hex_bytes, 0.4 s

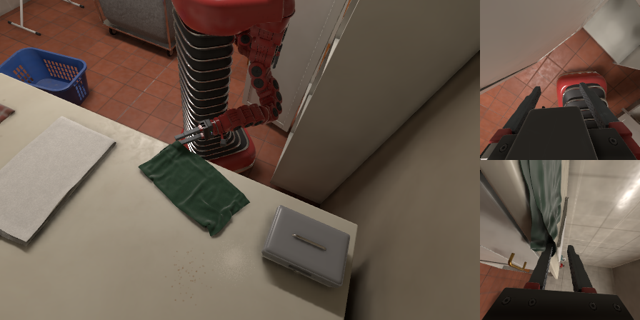R -139 815 579, -89 11 -45, -10 -99 -5, 30. L 335 1053 1437, 0 100 0, 38 0 -92, 80. Camera 1750, 10 84 53, 99 -12 0

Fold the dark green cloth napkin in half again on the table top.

8067C4817800800800BF0800800800800800800000
